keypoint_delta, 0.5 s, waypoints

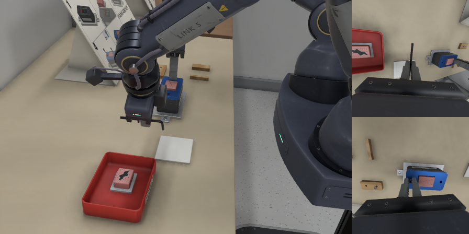R 19 447 905, 0 100 0, 3 0 -100, 9. L -39 432 649, 5 91 42, 11 -42 90, 4. Base. Camera 521, 3 54 84, 100 -6 0

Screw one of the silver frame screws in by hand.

R500500500522499482477499517 L500500499500502497501498505 B500500500
